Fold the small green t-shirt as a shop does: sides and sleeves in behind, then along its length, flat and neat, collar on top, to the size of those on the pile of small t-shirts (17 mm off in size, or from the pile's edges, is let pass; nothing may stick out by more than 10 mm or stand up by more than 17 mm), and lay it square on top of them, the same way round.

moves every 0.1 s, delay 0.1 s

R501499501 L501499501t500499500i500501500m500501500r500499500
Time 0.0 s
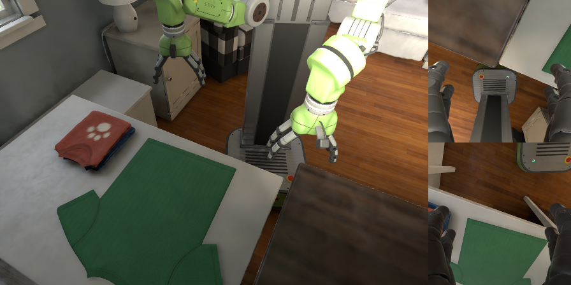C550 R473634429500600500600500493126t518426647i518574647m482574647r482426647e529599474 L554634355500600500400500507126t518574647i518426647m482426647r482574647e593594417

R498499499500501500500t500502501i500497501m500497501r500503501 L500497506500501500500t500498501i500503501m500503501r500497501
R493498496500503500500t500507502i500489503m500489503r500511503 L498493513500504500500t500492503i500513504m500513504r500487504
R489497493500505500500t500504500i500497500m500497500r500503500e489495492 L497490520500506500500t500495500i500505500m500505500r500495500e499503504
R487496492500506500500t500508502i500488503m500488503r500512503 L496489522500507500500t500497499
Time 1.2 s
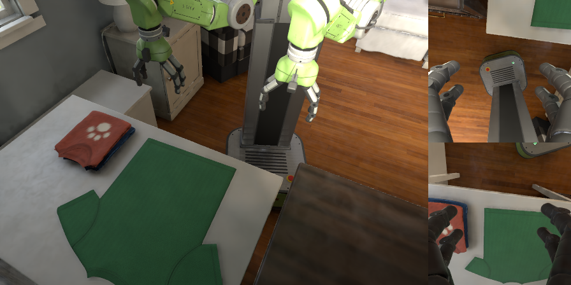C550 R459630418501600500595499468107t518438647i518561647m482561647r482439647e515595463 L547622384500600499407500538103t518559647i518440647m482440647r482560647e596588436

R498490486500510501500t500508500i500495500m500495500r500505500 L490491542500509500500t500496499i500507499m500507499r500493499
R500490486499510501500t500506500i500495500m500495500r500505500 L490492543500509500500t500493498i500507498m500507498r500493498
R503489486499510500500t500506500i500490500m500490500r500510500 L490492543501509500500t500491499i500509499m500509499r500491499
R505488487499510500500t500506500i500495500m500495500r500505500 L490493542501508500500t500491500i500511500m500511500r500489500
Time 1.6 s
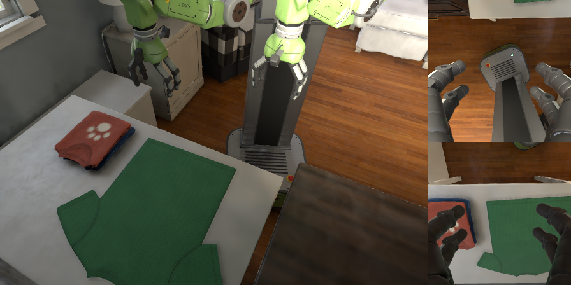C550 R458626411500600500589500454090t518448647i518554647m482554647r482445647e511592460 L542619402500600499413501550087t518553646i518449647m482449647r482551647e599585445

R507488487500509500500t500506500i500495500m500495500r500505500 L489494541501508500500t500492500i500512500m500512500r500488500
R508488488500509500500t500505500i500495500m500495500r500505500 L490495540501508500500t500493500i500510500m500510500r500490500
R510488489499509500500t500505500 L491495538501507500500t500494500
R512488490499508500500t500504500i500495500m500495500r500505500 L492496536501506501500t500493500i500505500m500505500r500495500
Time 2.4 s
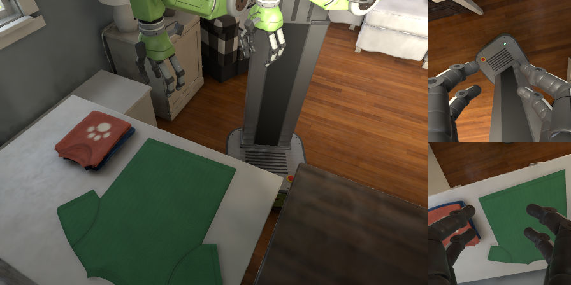C550 R465617401500600500575500434064t518462647i518542647m482542647r482458647e511583456 L534615432500600499425501566050t518532646i518467647m482467647r482533647e602581456

R509493495499504500500t500504500i500495500m500495500r500505500 L496500518t500499500i500502500m500502500r500498500
R506496498t500508499i500489499m500489499r500511499 L499499510t500493499i500512498m500512498r500488498
Rt500499500i500499500m500499500r500501500 Lt500499500i500502500m500502500r500498500
Lt500495500i500507499m500507499r500493499
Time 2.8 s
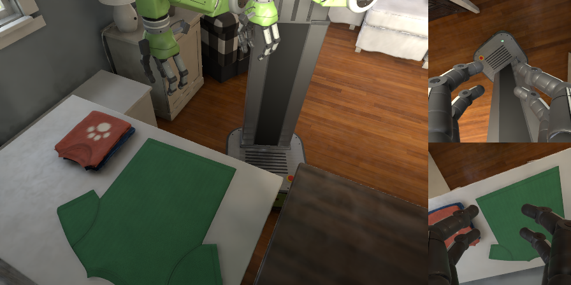C550 R468615399500600500572500431051t518467646i518534646m482534646r482466646e512581456 L532615438500600500428501569037t518526646i518474646m482474646r482526646e602580457

Rt500495500 Lt500502501i500497501m500497501r500503501
L501500500500501500500
Lt500503500
R502498501
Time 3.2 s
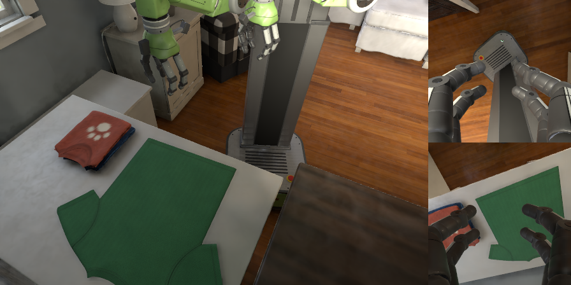C550 R468615399500600500572500431059t518462646i518537647m482537647r482463647e512581456 L532615438500600500428500570037t518527647i518473647m482473647r482527647e602580457

L501499501
hold
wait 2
B500499501
B501494503
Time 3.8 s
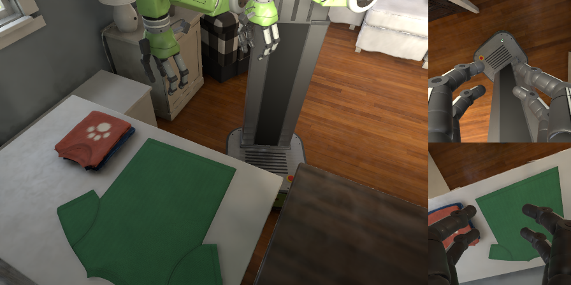C550 R468615399500600500572500431059t518462646i518537647m482537647r482462647e512580456 L532615438500600500428500570040t518528646i518473647m482473647r482528647e602579457

B502487507
R499500501 B503479511
B504472514
B506466517
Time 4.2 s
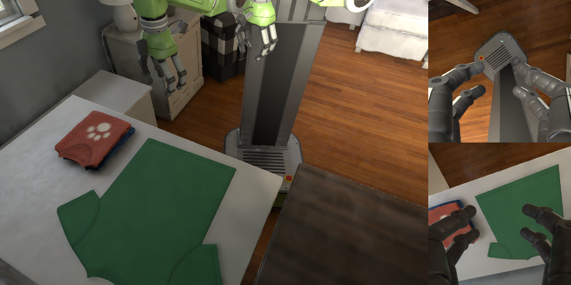C550 R466614397499600499573500432059t518462646i518537647m482537647r482462647e508580455 L529615437500600500427500568040t518528646i518472647m482472647r482528647e597579457

B507459521
B508454524
B508449527
B509446528
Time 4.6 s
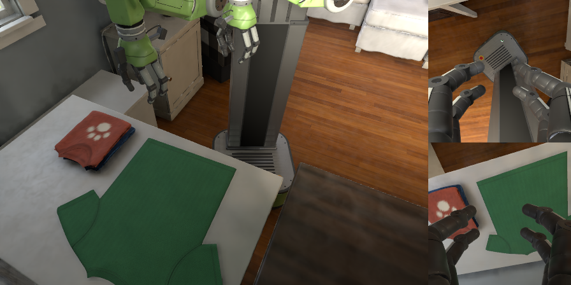C550 R454615389500600499577500436059t518462646i518537647m482537647r482462647e493580449 L515615433500600500423500564040t518528646i518472647m482472647r482528647e582579457

B510443530
B511440531
B511439532
B511438532
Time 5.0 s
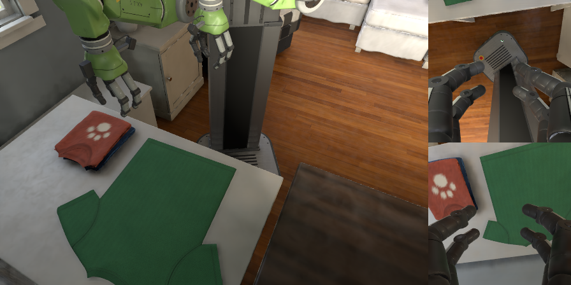C550 R439615377500600499582500443059t518462646i518537647m482537647r482462647e472580440 L495615425500600500418500557040t518528646i518472647m482472647r482528647e561579455

B511439532
B510440531
B510443530
B509445529
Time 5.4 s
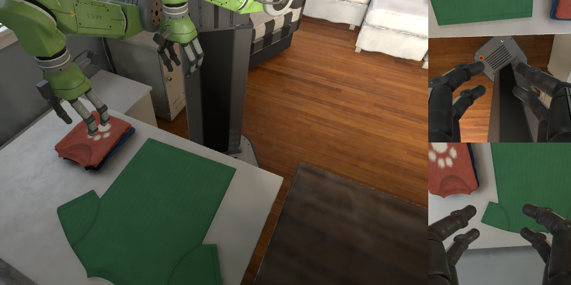C550 R423615361500600500587500451059t518462646i518537647m482537647r482462647e451580427 L475615415501600500413501549040t518528646i518472647m482472647r482528647e538579451

B509450526
B508454524
B507460521
B505466518
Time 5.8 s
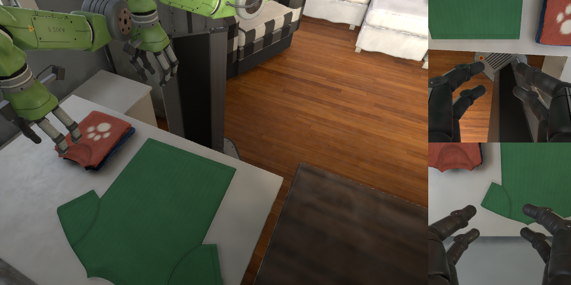C550 R411615347500600500591500458059t518462646i518537647m482537647r482462647e435580415 L459615405501600500409501542040t518528646i518472647m482472647r482528647e519579446

B504473514
B503479511
B502487507
hold
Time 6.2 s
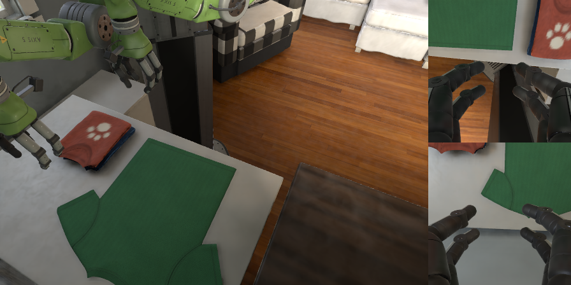C550 R405615339500600500593500463059t518462646i518537647m482537647r482462647e426580408 L450615398501600500407500538040t518528646i518472647m482472647r482528647e508579442

hold
hold
R501500502 L501501502
R499505501e499506499 L499505501e498505499
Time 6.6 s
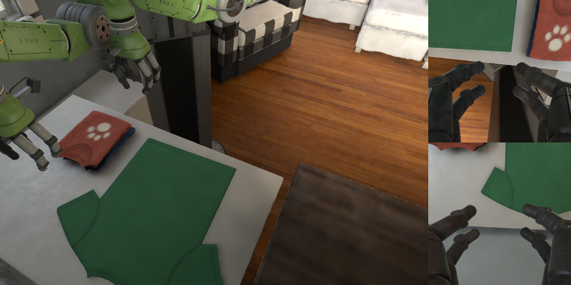C550 R406615338500600500593500463059t518462646i518537647m482537647r482462647e425580407 L450615398500600500407500537040t518528646i518472647m482472647r482528647e507579442

R498512500e500512499 L498511500e499511499
R499518500e500518500 L499518500e500518500
R500523501e500523500 L501524501e500523500
R502525501e500526500 L502526501e500526500
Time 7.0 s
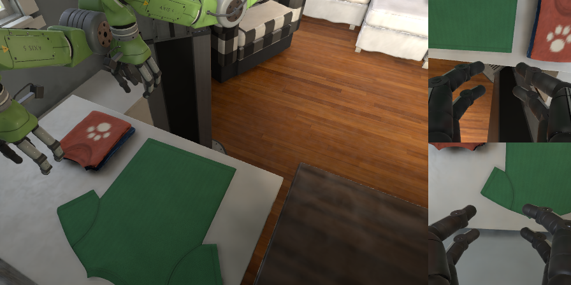C550 R405620338500600500593500463059t518462646i518537647m482537647r482462647e425585407 L450620398501600500407500537040t518528646i518472647m482472647r482528647e507584442

R502524501e500526500 L502525502e500526500
R501523501e500524500 L501523502e500524500
R500522502e500523500 L500522501e500522500
R500521502e500522500 L500521501e500521500
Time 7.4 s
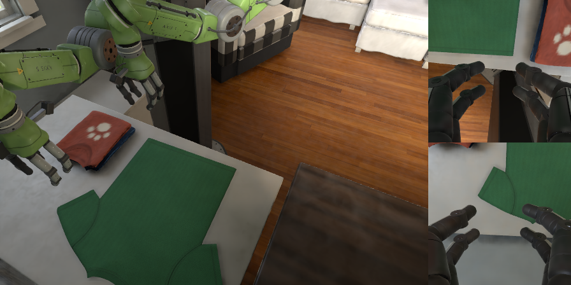C550 R405630338500600500593500463059t518462646i518537647m482537647r482462647e425596407 L450631398500600500407500537040t518528646i518472647m482472647r482528647e507595442

R500520501e500521500 L500521501e500521500
R501520501e500520500 L501521501e500521500
R501520501e500521500 L501521501e500522500
R501521501e500522500 L501521501e500522500
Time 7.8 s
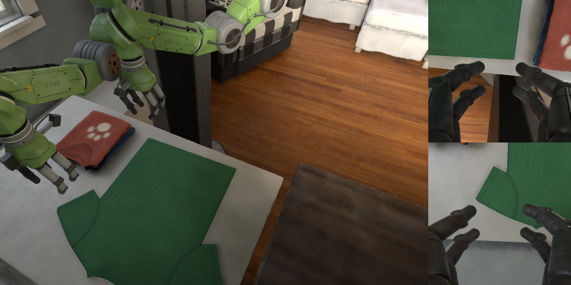C550 R405640338500600500593500463059t518462646i518537647m482537647r482462647e424605407 L450640398500600500407500537040t518528646i518472647m482472647r482528647e507604442

R501521501e500522500 L501521501e500522500
R501521501e500522500 L501521501e500522500
R501519501e500520500 L501519501e500520500
R500513501e500515499 L500514502e499516499
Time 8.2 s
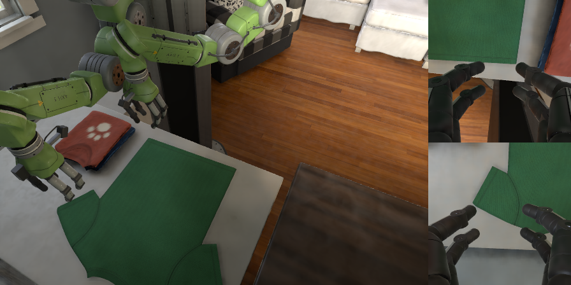C550 R405649338500600500593500463059t518462646i518537647m482537647r482462647e425614407 L450649398500600500407500537040t518528646i518472647m482472647r482528647e507613442

R500506502e500509500 L500507502e499509499
Le500502500
Re501501500 L501500501e500500500
hold
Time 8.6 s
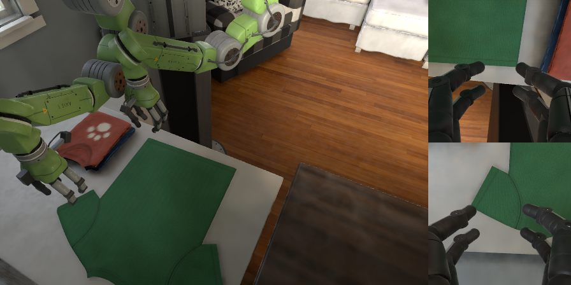C550 R405653338500600500593500463059t518462646i518537647m482537647r482462647e424618407 L450653398500600500407500537040t518528646i518472647m482472647r482528647e507617442

hold
R500500500i500499500m500499500r500501500 L500501501
R497504501t500502500i500497500m500497500r500503500 L498505502
R492509501500501500500t500507499i500489498m500489498r500511498e499502501 L496509502500501500500t500498500i500502500m500502500r500498500
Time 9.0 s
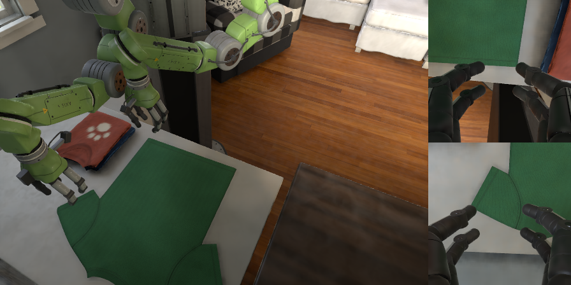C550 R405653338500600500593500463059t518462646i518537647m482537647r482462647e424618407 L450653398500600500407500537040t518528646i518472647m482472647r482528647e507618442

R488513501t500505500i500495500m500495500r500505500e498502501 L493513503t500497500i500505499m500505499r500495499e498506500
R487516501500501500500t500505500i500495500m500495500r500505500e498504501 L492517503500501500500t500492498i500513497m500513497r500487497e498506501
R487519502500502500500t500504501i500497501m500497501r500503501e499503501 L493519503500502501500t500499500i500503499m500503499r500497499e499508501
R489519502t500504500 L495516502i500497501m500497501r500503501
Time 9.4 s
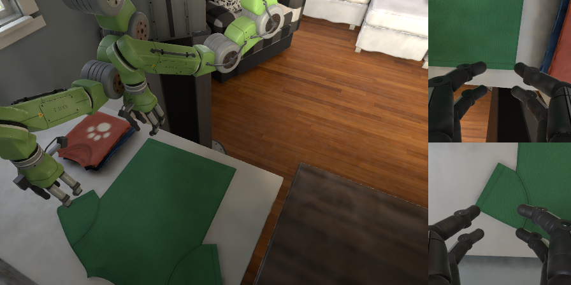C550 R400658338501600500592500462046t518468646i518531646m482531646r482469646e424620407 L447659399501600500408501538032t518525646i518477646m482477646r482523646e506620441

R494512501i500496499m500496499r500504499 L498508502
Rt500510497i500486496m500486496r500514496 Li500496501m500496501r500504501
Rt500502500i500497500m500497500r500503500 L501500501
Rt500506498i500491498m500491498r500509498
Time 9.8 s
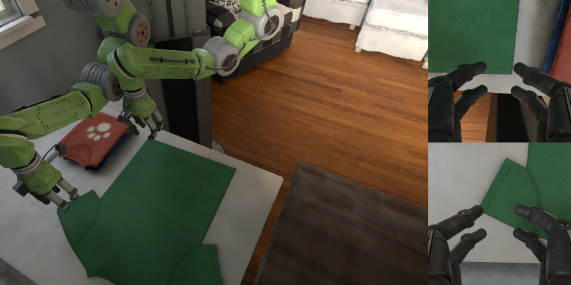C550 R397664338501600500592500461035t518473646i518525645m482525645r482475645e423621407 L445663399500600500408500540034t518525646i518475647m482475647r482525647e506622442

Rt500499502i500502502m500502502r500497502 Lt500498500i500503500m500503500r500497500
Rt500500501i500500501m500500501r500500501 Li500504499m500504499r500496499
Rt500507499i500490498m500490498r500510498 Lt500490497i500516495m500516495r500484495
Rt500502501i500501501m500501501r500500501 Lt500499500i500501500m500501500r500499500
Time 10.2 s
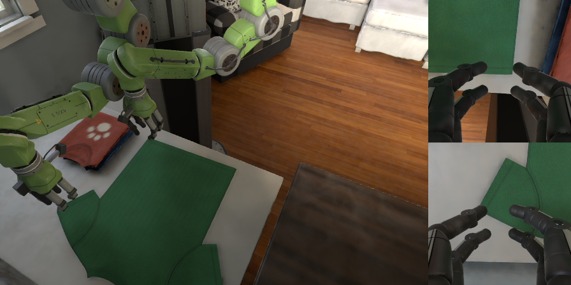C550 R397664338500600500592500461028t518476646i518521646m482521646r482479646e423621408 L445663399500600500408500540031t518524646i518477646m482477647r482523647e506623442

R501501501t500507498i500491497m500491497r500509497 L501501501t500492498i500511497m500511497r500489497
R501502501t500498501i500506502m500506502r500494502 Lt500503502i500494503m500494503r500506503
R500503501 L500501501
R500502501 L500501501i500493502m500493502r500507502
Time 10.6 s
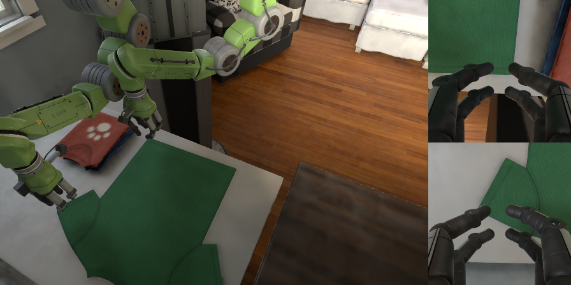C550 R397664338500600500592500461017t518482645i518515645m482515645r482485645e423622408 L446663399500600500408500540016t518518645i518485644m482485644r482515644e506623442

L501502501
R501501501
L501501501
R500501501 L500502501
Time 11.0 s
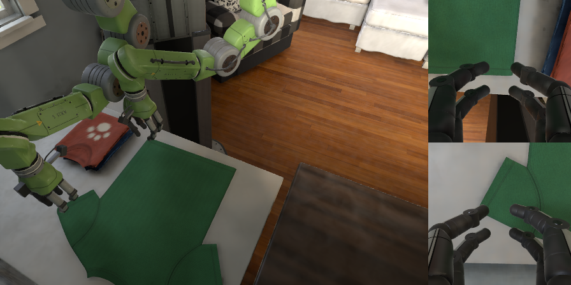C550 R397665338500600500592500461026t518479646i518521647m482521647r482479647e423622408 L446664399500600500408500540027t518522647i518479647m482479647r482521647e506623442

R500501501
hold
R501501501 L501501502
R501502501 L501502502
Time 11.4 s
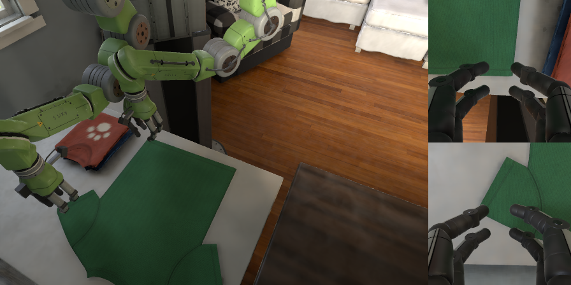C550 R397666338500600500592500461026t518479646i518521647m482521647r482479647e423623408 L445665399500600500408500540027t518522647i518478647m482478647r482522647e506624442

R501503501 L501503501
hold
hold
R500500501 L500501501
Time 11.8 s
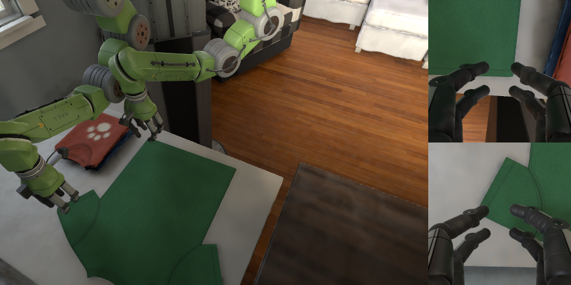C550 R397667338500600500592500461026t518479646i518521647m482521647r482479647e423623408 L446666399500600500408500540027t518522647i518478647m482478647r482522647e506624442

hold
R501500501
R501500501
hold
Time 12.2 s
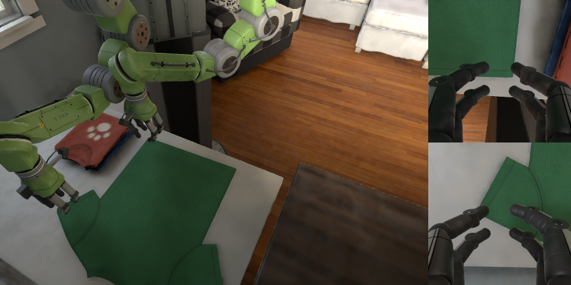C550 R397667338500600500592500461026t518479646i518521647m482521647r482479647e423623408 L445666399500600500408500540027t518522647i518478647m482478647r482522647e506624442

hold
R498502501500502501500 L500505501499501500500
R495506501 L500510500
R495510502 L499514501500501500500
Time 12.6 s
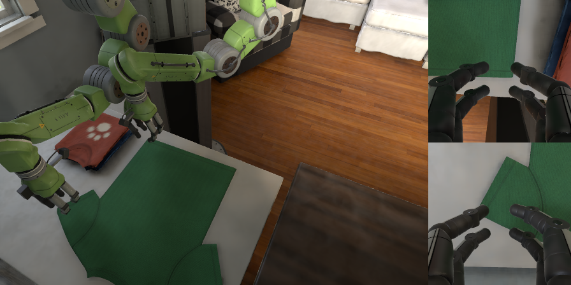C550 R397668338500600500591500460026t518479646i518521647m482521647r482479647e423624408 L445667399500600500408500540027t518522647i518478647m482478647r482522647e506625442

R497512502500501500500 L499516502
R500513502 L499515502
R501511501 L500512502
R501508501 L500508501
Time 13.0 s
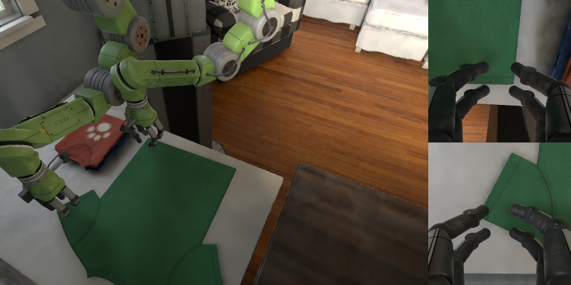C550 R395673338500600500591500458026t518479646i518521647m482521647r482479647e423626408 L445673399500600500409500541027t518522647i518478647m482478647r482522647e506628442

R501505501 L501506501
hold
hold
hold
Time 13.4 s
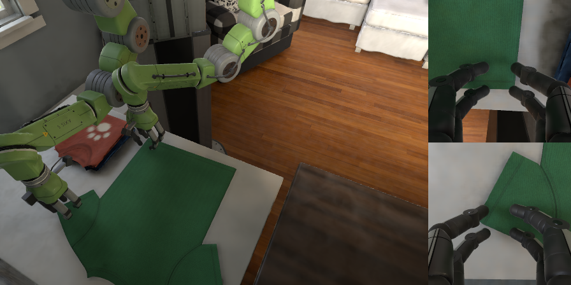C550 R395676338500600500591500458026t518479646i518521647m482521647r482479647e423628409 L445676399500600500409500541027t518522647i518478647m482478647r482522647e506629442

hold
hold
hold
L500499502
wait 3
R500500501 L501500500
R500501501 L501502500
